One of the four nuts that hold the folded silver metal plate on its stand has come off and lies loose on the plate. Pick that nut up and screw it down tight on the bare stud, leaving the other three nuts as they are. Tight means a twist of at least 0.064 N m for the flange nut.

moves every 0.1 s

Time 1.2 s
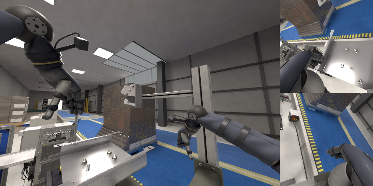C493 R557557378500600500501500600096t515488623i521606624m504606625r487607622l472604602e601545297 L444505324500600500500500400096t515512623i521394624m504394625r487393622l472396602e402504249

hold
Lm500502500
Li498500500m500519499r500511501l500502501
Li496500500m500544485r500542494l502524507
Li495500500m501555462r502564467l506554496
Lm502542456r503552448l507561468
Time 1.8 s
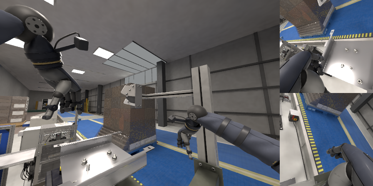C493 R557557378500600500501500600096t515488623i521606624m504606625r487607622l472604602e601545297 L444505324500600500500500400076t515512623i517395624m505447600r488449603l476437606e402504249

Li498500500m502518468r502524456l504538454
Lm501504487l502512463
Lm500501494r500500495l500500483
Lt500499500i500501500m500500496r500499495l501500494
L501503500500505500500t500491501i500509501
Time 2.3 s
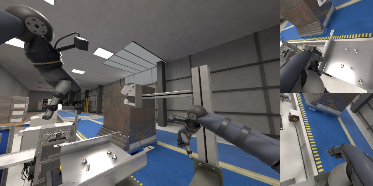C493 R557557378500600500501500600096t515488623i521606624m504606625r487607622l472604602e601545297 L444506324500600500499500400070t515511623i516396624m506456575r490460568l479461560e402504249

L502508500500513500500t500487501i500512501
L503514500500517500500t500486499i499515495
L504519500500518500500t500488493i500514489
L505522500500519500500t500487486i501514483
L506524500500519499500t500489485i501511488
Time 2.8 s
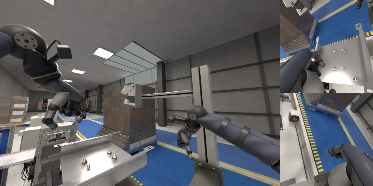C493 R557557378500600500501500600096t515488623i521606624m504606625r487607622l472604602e601545297 L446514324500600500469500405039t515491618i516419614m506456575r490460566l479461559e394510252

L507525500500518499500t501488489i501509494
L507525500500518500500t500497498i500502499m500500499
L506525500500519500500t501489496i502509496m500500497r500500497l500499498
L506526500500519500500t500496498i500502499m500501500r501500500l500499500
L506526501500518500500t500496499i501507498m500500499r500500499l500499500
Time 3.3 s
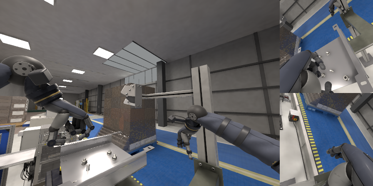C493 R557557378500600500501500600096t515488623i521606624m504606625r487607622l472604602e601545297 L450529324500600501435500424018t516477606i517430606m506457573r490460565l479461558e386519256

L506525501500518499500t501490496i502512496m500500497r500500498l500500498
L506526501499519499500t500501500i500500501m500500501r500500501l500501501
L506526501500519500500i499494502m500500502
L505525501500518500500m500500502r500500502l500500502
L505524500500518500500t500503501m500500501
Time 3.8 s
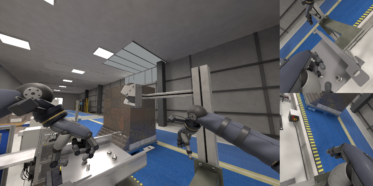C493 R557557378500600500501500600096t515488623i521606624m504606625r487607622l472604602e601545297 L453544325500600500412500452020t516477606i517429607m506456574r490460566l478461560e381527263

L504521499500518500500
L503517499500518500500
L502513500500514500500
L502509500
L501505499
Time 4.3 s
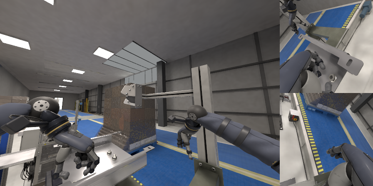C493 R557557378500600500501500600096t515488623i521606624m504606625r487607622l472604602e601545297 L455551324500600501404500473020t516478607i517429607m506457574r490460566l478461560e380531267

L500502499
hold
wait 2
L500501500
L500503499499501500500
L500505498499502500500
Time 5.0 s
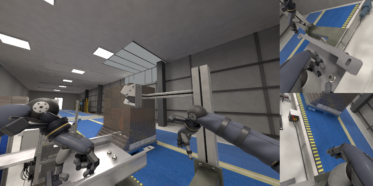C493 R557557378500600500501500600096t515488623i521606624m504606625r487607622l472604602e601545297 L455552324500600500404500473020t516478607i517429607m506457574r490460566l478461560e380532267

L500505498500502500500
L500505498
L500506499500501500500
L500506500
L500505501
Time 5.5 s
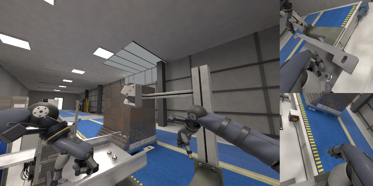C493 R557557378500600500501500600096t515488623i521606624m504606625r487607622l472604602e601545297 L455556324500600500403500476020t516478607i517429607m506457574r490460566l478461560e379533267

L500504500
L500504500
L499503500
L499503500
L500504500
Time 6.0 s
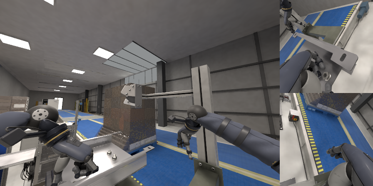C493 R557557378500600500501500600096t515488623i521606624m504606625r487607622l472604602e601545297 L455557324500600500403500476020t516478606i517429607m506457574r490460566l478461560e379534267

L500500500
Li499499501
L500500500
Li500499501
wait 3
L501500499t501496500i500504501
Lt501495500
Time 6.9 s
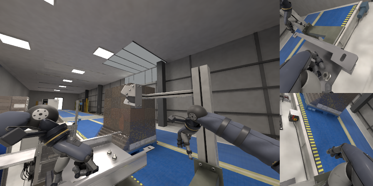C493 R557557378500600500501500600096t515488623i521606624m504606625r487607622l472604602e601545297 L455557324500600500403500476020t516478607i517429608m506457574r490460566l478461560e379534267

Li501505500
Li501505500
Lt500498500i501505500
Li500505500
Lt500497500i500505500
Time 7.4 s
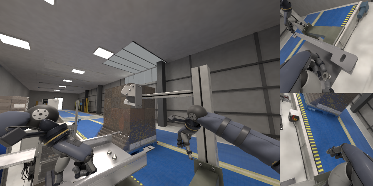C493 R557557378500600500501500600096t515488623i521606624m504606625r487607622l472604602e601545297 L455557324500600500403500476010t517472607i518437608m506457574r490460566l478461560e379534267

Lt500497500i500505500
Lt500496500i500505500
Li500502500
Lt500499499i500502499m500500499
Lt501497497i501504497m500500497r500500497l501500498
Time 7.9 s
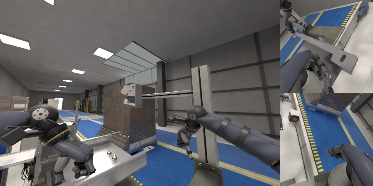C493 R557557378500600500501500600096t515488623i521606624m504606625r487607622l472604602e601545297 L455557324500600500403500476006t517470607i518440608m506457574r490460566l478461560e379534267

Lt501495497i501506497
Lm500500497r500500497l501500497
Lt500494497i501507497m500500497r500500497
Lm500500497r500500497l501500498
Lm500500497r500500497l501500498
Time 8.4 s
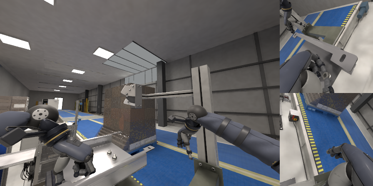C493 R557557378500600500501500600096t515488623i521606624m504606625r487607622l472604602e601545297 L455557324500600500403500476005t518469607i518440608m506457569r490460562l479461556e379534267

L500500500500499500500
L500499500500492500500m500500497r500500497l500500498
L500497500500485500500
L500494500500482500500m500500497l500500498
L500492501500481500500r499499498l500499498
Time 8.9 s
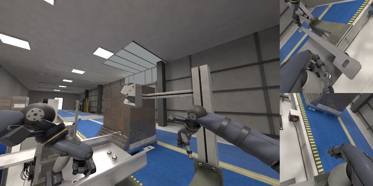C493 R557557378500600500501500600096t515488623i521606624m504606625r487607622l472604602e601545297 L455556324500600500409500458005t518468607i518440608m506457565r491460558l479461553e378532264

L500490503501481500500
L499490506501482500500m500499499
L499489511500482500500m500499499r500498499l500499499
L499490514500481500500
L499492515500481500500
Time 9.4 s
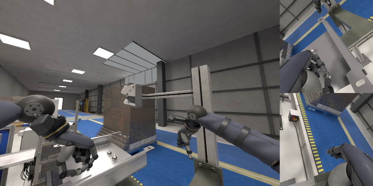C493 R557557378500600500501500600096t515488623i521606624m504606625r487607622l472604602e601545297 L454550328500600500430500428006t518468607i518440608m506456563r490458556l478459551e381526260

L499494516500482500500
L499496517501482500500
L499498516501482500500
L498499515500481500500e512488502
L498500513500481501500
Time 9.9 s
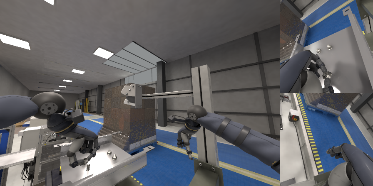C493 R557557378500600500501500600096t515488623i521606624m504606625r487607622l472604602e601545297 L453548337501600500460500409006t518468607i518440608m506456563r490458556l478459551e388518260

L499502510500482501500
L499502508500483500500
L499502505501490500500t499495497i502508496m500499499r500499500l500499500
L499502502501497500500
hold
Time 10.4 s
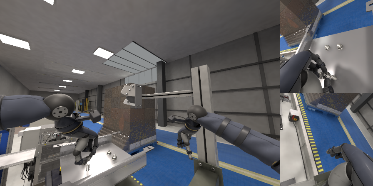C493 R557557378500600500501500600096t515488623i521606624m504606625r487607622l472604602e601545297 L453549341500600501482501402006t518468607i519440608m506455563r490457556l478458551e392514260

hold
hold
hold
hold
hold
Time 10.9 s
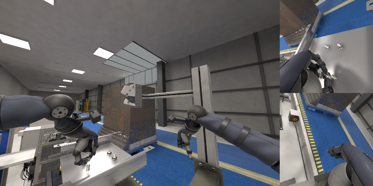C493 R557557378500600500501500600096t515488623i521606624m504606625r487607622l472604602e601545297 L453550341500600501482501402006t517468607i519440608m506455562r490457556l478458551e392514260

L501500500
L503501499
L504503499
L504504498e500502503
L504504498e498504505
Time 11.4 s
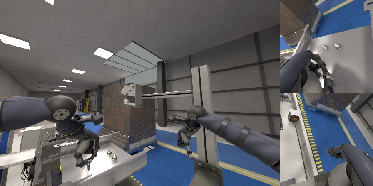C493 R557557378500600500501500600096t515488623i521606624m504606625r487607622l472604602e601545297 L455551341500600500482500402006t517468607i519440608m506455562r490457556l478458551e392514260

L502503499e497505505
L500503499e497505504
L499503500e498503503
L499502500e499501501
L500502499e499501501
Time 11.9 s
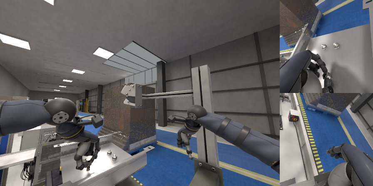C493 R557557378500600500501500600096t515488623i521606624m504606625r487607622l472604602e601545297 L455552341500600501482501402006t517468607i519440608m506455562r490457556l478458551e391516262

L500499500e501500500
hold
hold
hold
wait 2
L501499500500519500500
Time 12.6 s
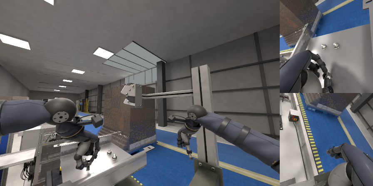C493 R557557378500600500501500600096t515488623i521606624m504606625r487607622l472604602e601545297 L455552341500600500478500402006t517468607i519440608m506455562r490457556l478458551e391516262

L501499499500539500500
L500500499500545500500t502496497
L500500499500545500500
L501499499500546500500
L501499499500543500500
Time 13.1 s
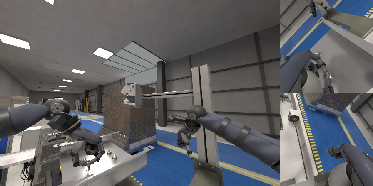C493 R557557378500600500501500600096t515488623i521606624m504606625r487607622l472604602e601545297 L455552340500600500412500452006t518468607i519440608m506455562r490457556l478458551e385529272

L500498499500526500500
L500496498500509500500
L500496498
hold
hold
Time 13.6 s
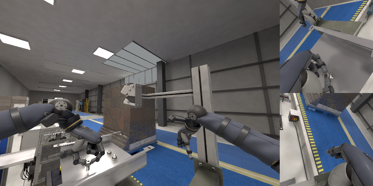C493 R557557378500600500501500600096t515488623i521606624m504606625r487607622l472604602e601545297 L455551340500600500406500466006t519468607i519440608m506455562r490457556l478458551e387530276

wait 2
Lt499498499i500504498
Lt501500500i500501500
Lt500502500i500498500
Lt500504501i500497500
Lt500505500i500496499
Lt500502500
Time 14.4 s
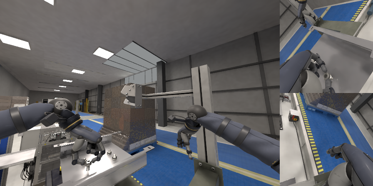C493 R557557378500600500501500600096t515488623i521606624m504606625r487607622l472604602e601545297 L455551340500600500406500466012t519472607i519436608m506455562r490457556l478458551e387530276

Lt499500499i499497499m500501505r500502503l501502502
Lm500502507r500503504l500501503
L501501496m500501508r500502506l500501504
L503503488m500500506l500501503
L506504491m500500505r500500503l501503504
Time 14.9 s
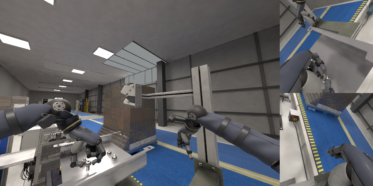C493 R557557378500600500501500600096t515488623i521606624m504606625r487607622l472604602e601545297 L456552337500600500406500467012t518472606i518434608m506456572r490460562l478460555e386530275

L509502505r500500502l501502503
L505501517r500500502
L495501521r500500502l500500502
L486502517t496499499r500500502
L482503508t494497498l500499501
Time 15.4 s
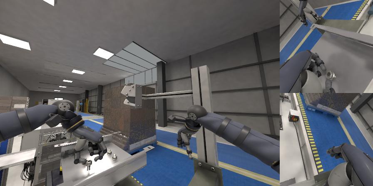C493 R557557378500600500501500600096t515488623i521606624m504606625r487607622l472604602e601545298 L454552344500600500406500466012t518472606i518434608m506457574r490460565l479462559e388530279

L486503495t497498499
L495500481t500499500e488506490
L507498477
L517498481i501504499
L518498494i501507498
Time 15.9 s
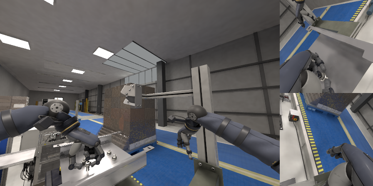C493 R557557378500600500501500600096t515488623i521606624m504606625r487607622l472604602e601545297 L456553337500600500406500466011t518471606i518434608m506457574r490460566l479461559e384532275

R500499499 L513499511i500503499
L503501521i500501500
L492501523i500499500
L484501517t495499500
R499502504 L481502506t494497498
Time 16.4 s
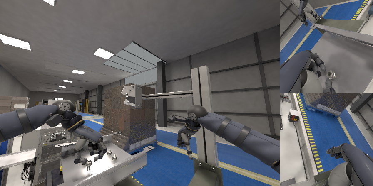C493 R557557378500600500501500600096t515488623i521606624m504606625r487607622l472604602e601545298 L453552344500600500406500466012t518472607i518434607m506457574r490460566l479461559e388531279

L487502492t497499499
L498500480t499500500
L510498477
L519499482
L517499496i501505499
